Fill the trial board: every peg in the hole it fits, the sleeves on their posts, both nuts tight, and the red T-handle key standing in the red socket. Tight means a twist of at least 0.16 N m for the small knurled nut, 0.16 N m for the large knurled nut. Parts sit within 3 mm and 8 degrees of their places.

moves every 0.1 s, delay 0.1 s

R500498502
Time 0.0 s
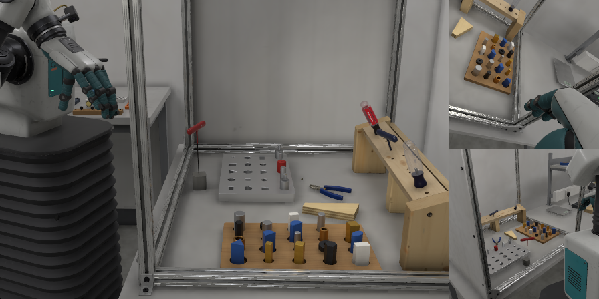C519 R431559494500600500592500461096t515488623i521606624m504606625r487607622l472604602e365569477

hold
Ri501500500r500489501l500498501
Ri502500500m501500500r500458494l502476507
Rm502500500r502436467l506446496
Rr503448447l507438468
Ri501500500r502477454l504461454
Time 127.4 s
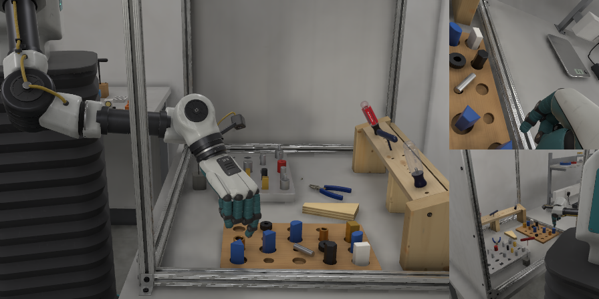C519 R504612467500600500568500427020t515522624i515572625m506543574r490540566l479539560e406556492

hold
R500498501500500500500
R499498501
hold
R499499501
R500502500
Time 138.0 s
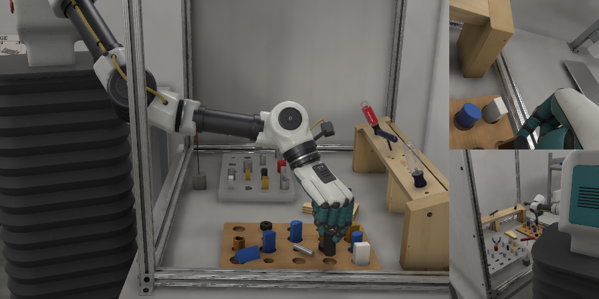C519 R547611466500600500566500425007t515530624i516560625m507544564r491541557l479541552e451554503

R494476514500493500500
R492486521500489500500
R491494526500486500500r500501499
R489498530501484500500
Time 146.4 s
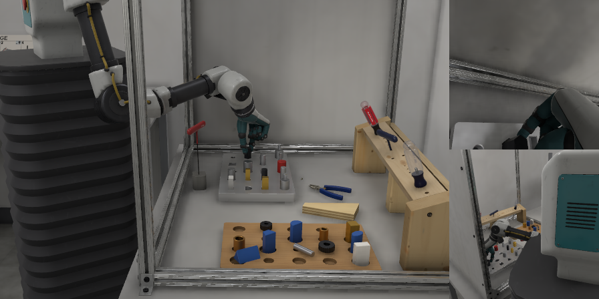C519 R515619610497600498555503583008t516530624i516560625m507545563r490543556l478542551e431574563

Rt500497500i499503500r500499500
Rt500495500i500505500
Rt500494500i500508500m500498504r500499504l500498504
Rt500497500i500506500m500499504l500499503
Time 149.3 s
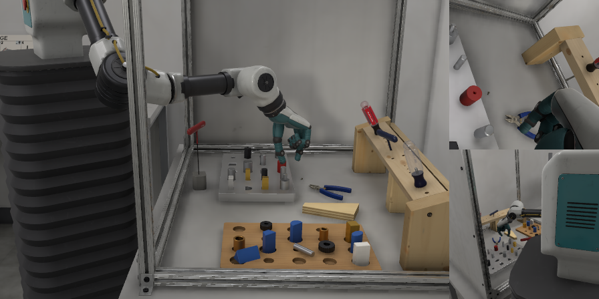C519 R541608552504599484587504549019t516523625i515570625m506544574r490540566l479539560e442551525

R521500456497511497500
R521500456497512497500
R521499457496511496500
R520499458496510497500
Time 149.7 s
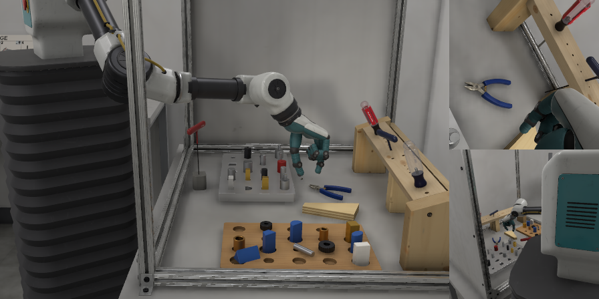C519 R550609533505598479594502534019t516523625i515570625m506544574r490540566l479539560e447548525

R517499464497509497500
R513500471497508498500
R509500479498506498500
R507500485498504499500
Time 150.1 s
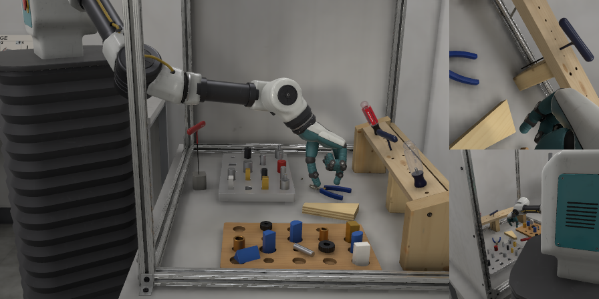C519 R557609519505597476597501523019t516523625i515570625m506544574r490540566l479539560e452547528

R503499493499502499500
R500498499
hold
hold
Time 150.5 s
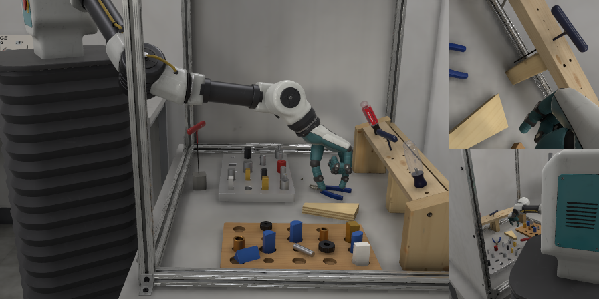C519 R558610517505597475598500521019t516523625i515570625m506544574r490540566l479539560e453547529

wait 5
B500498500
B498492499
B495484499
B493476499
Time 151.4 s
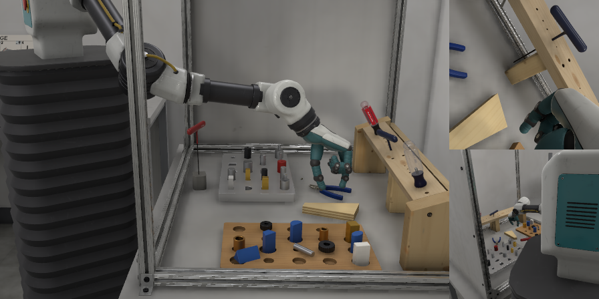C519 R558609515505597474598500521019t516523625i515570625m506544574r490540566l479539560e453547526

R499499498 B492469498
B491465497
B491465498
B491467498
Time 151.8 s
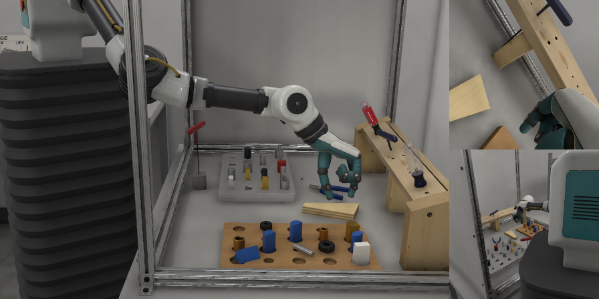C519 R560610500505597475598500520019t516523625i515570625m506544574r490540566l479539560e456547511

B492471498
B494477498
B496485499
hold
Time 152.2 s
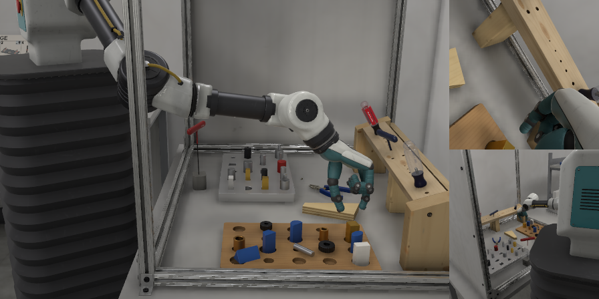C519 R562610488505597475598500520019t516523625i515570625m506544574r490540566l479539560e457547500

hold
hold
R499504501 B500500500
R500511499
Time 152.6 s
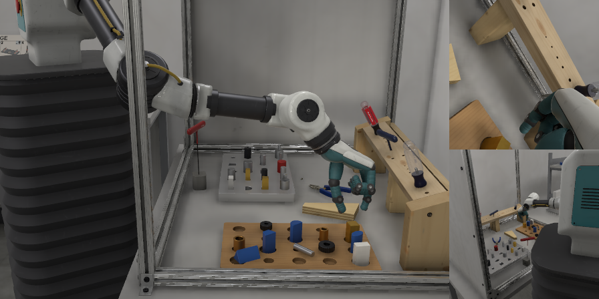C519 R562609488505597474598500520019t516523625i515570625m506544574r490540566l479539560e457548501

R500514500500501500500
R500512501
R499510502
R499509503
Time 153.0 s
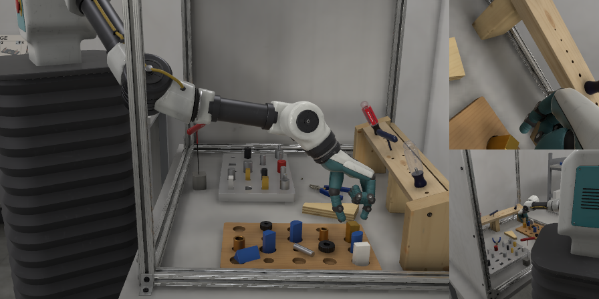C519 R563616487505597475598500519019t516523625i515570625m506544574r490540566l479539560e459550505

R499508502
R499507501
R499504501
hold
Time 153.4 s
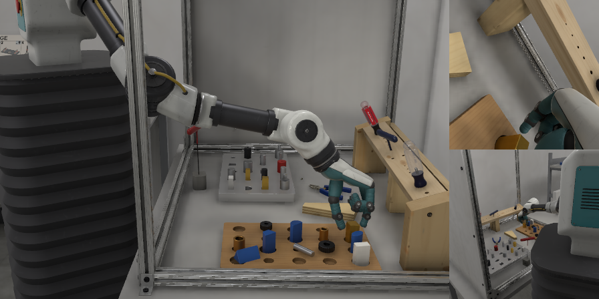C519 R563620488505597475598500519019t516523625i515570625m506544574r490540566l479539560e460552508

R498498500
hold
hold
R499497500
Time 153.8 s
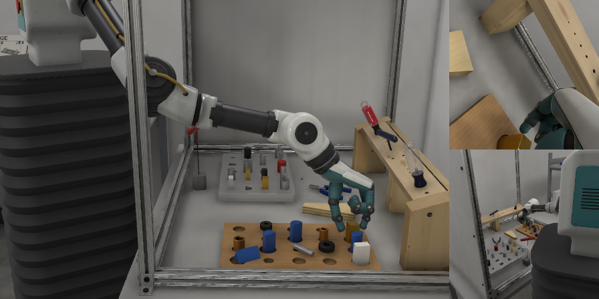C519 R563620487505597475598500519019t516523625i515570625m506544574r490540566l479539560e460552507

R499497498499500500500
hold
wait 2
Rt500507500i500495500
hold
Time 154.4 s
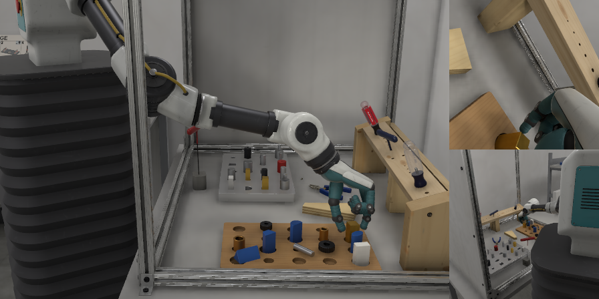C519 R563620487505596474598500519018t516524625i515570625m506544574r490540566l479539560e460551507

Ri500495500
Rt499506500i500495500
Rt499506500i500495500
Rt499501499i500494500
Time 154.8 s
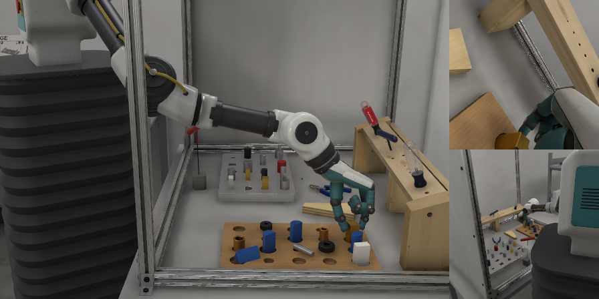C519 R563620487505596474598500519008t515531625i515564626m506544574r490540566l479539560e460551507

Rt500505498i500496499
Rt501511496i501490496m500500498r500500498l500500498
Rt502519494i502485494m500500497r500500497
Rt502519494i503483494l500500497
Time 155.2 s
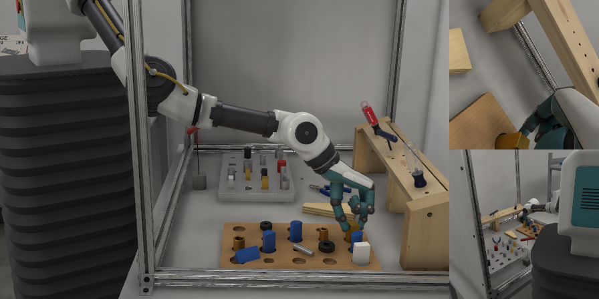C519 R563620487505596474598500519006t515532624i515562625m506544573r490540564l479539558e460551507

Rm500500497r500500497l501500497
Rm500500497r500500497
Rm500500497l501501498
Rm500500497r500500497l500500498
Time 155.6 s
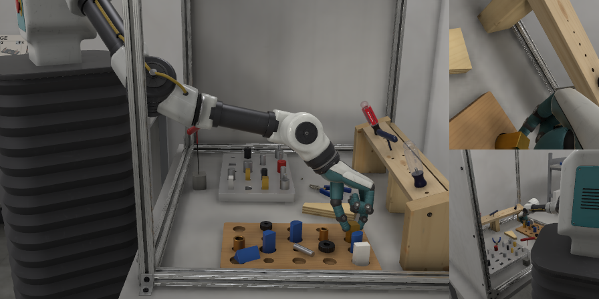C519 R563620487505596474598500519005t515533624i516562625m506544569r490540561l480540555e460551507

hold
R499494501m500500497r500501497l500500498
R499488501
R498479501m500500497l500501498
R498472501m500500497r499501498
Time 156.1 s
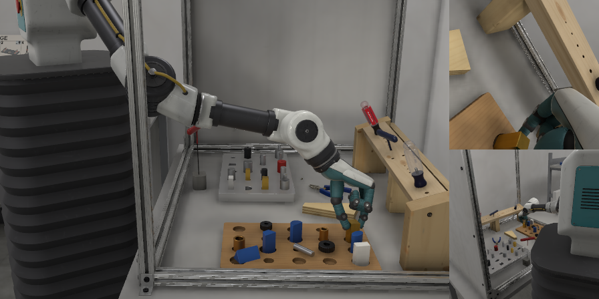C519 R563617487505596474598500519005t515533624i516562625m507544566r491541558l479540553e459550505

R495468503500501500500
R490469507500502500500
R483478513500504500500m500501499r500502499l500501499
R476488519501507500500
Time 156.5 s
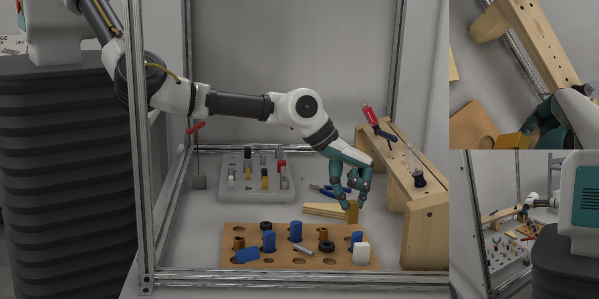C519 R560605488505596473599500517005t515533624i516562625m507544563r490542556l479541551e453545495

R470495523501509500500
R466497526500510500500
R464498528500511500500
R463499529500511501500
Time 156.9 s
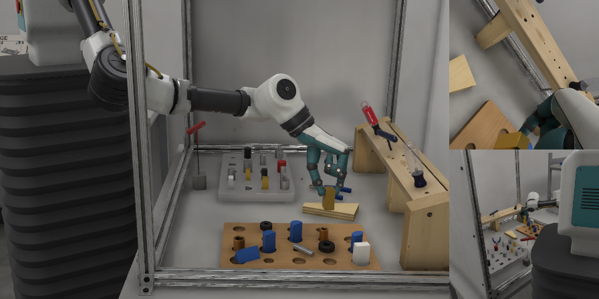C519 R547604498502596473600499504006t515533624i516562625m507545563r490543556l478541551e444544489

R462499530500511501500
R462499530500512501500
R462499530500512501500
R462499530500511501500
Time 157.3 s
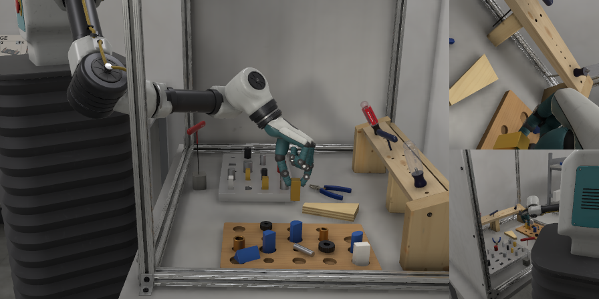C519 R531604510497596474599500487006t515533624i516562625m507545563r490543556l478541551e435551492

R463499530500511500500
R463500530500511501500
R467500528500510501500
R472499524500508501500
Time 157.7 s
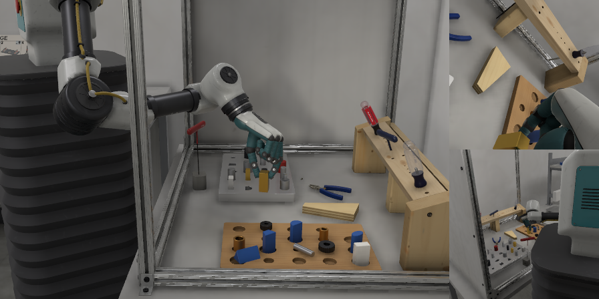C519 R516604523493596475596500471006t515533624i516562625m507545563r490543556l478541551e424564505

R479499519500507501500
R485499513500505501500
R491499509
R496499504500501500500
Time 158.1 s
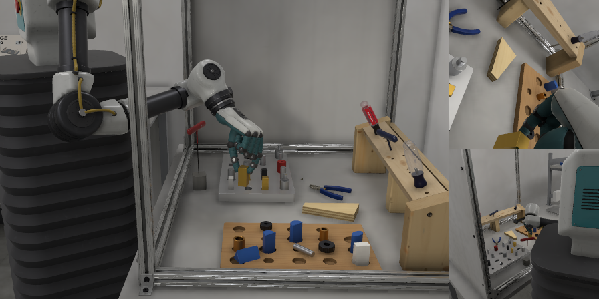C519 R508604529490597476593500463006t515533624i516562625m507545563r490543556l478541551e418570515

hold
R500498501
hold
B501502504
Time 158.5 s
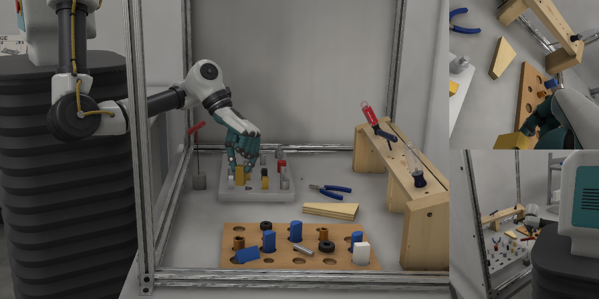C519 R507604530490597476593500462006t515533624i516562625m507545563r490543556l478541551e418570515

B502508517
B505517534
B507526549
B508532560
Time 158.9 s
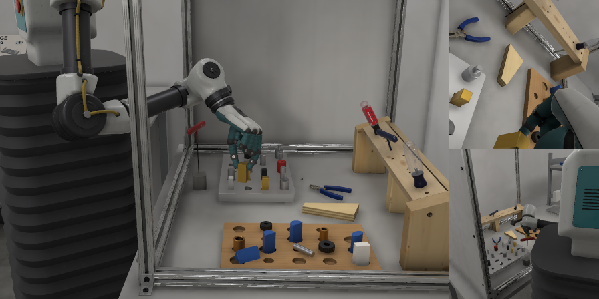C519 R510604541492597475595500469006t515533624i516562625m507545563r490543556l478541551e423570525

B509535567
B509534566
B508531559
B506526549
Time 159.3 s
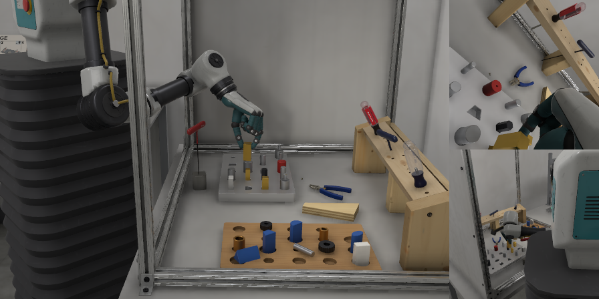C519 R513604580497596474599500487006t515533624i516562625m507545563r490543556l478541551e431570545

B504517534
B502507516
hold
hold
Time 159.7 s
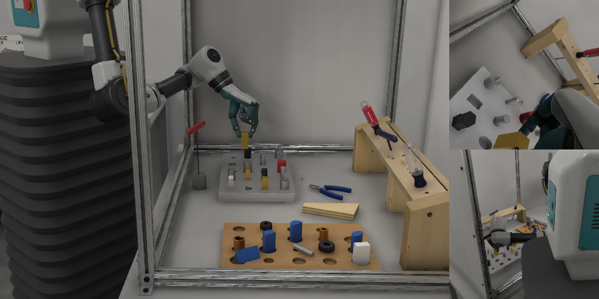C519 R512604596499596473600500496006t515533624i516562625m507545563r490543556l478541551e433570552

Rt503518494
hold
hold
hold
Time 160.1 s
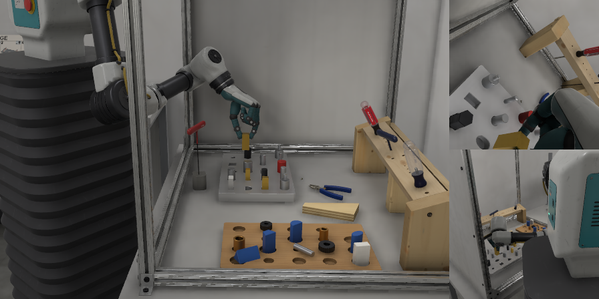C519 R512604595499597474600500496006t516533624i516562625m507545563r490543556l478541551e433570552

hold
hold
R494502501
R488505501
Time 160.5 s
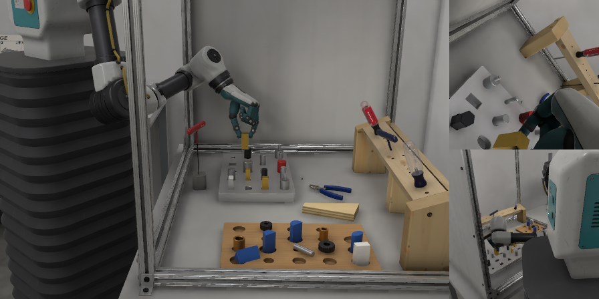C519 R512604595499597474600500496006t516533624i516562625m507545563r490543556l478541551e432570552

R482508501
R481510501
R484513501
R490515501
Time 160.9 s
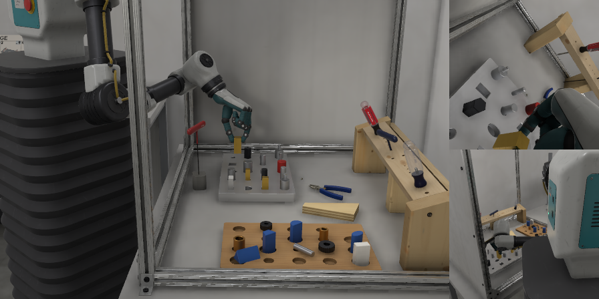C519 R505608595499597474600500496006t516533624i516562625m507545563r490543556l478541551e423572554

R496514501500500501500
R499510501
R500505502
R500501502
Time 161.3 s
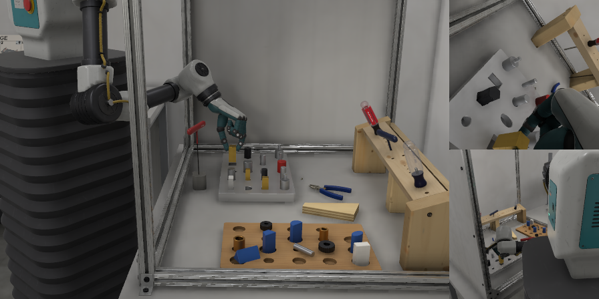C519 R503614595498596474600501496006t516533624i516562625m507545563r490543556l478541551e420572555

hold
hold
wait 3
R501499501
hold
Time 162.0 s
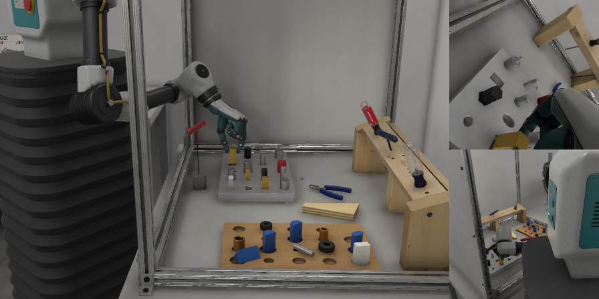C519 R503614595498597474600501496006t516533624i516562625m507545563r490543556l478541551e421572555

hold
Rt501517494
hold
R499498502500499499500
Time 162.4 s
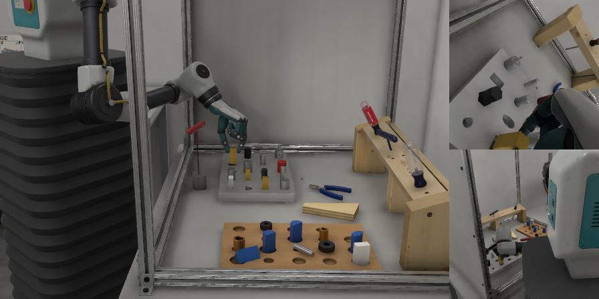C519 R504614595498597474600501496006t516533624i516562625m507545563r490543556l478541551e421572555

R498498502
R498500501499499500500
R498501501
R499502501
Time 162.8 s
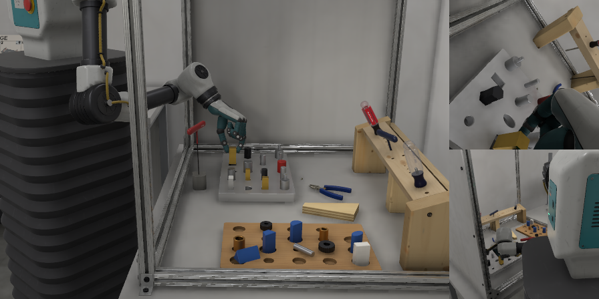C519 R503615595499596473600500497006t516533624i516562625m507545563r490543556l478541551e420572555

R500503501
R500504501500500499500
R500505501
R499506501
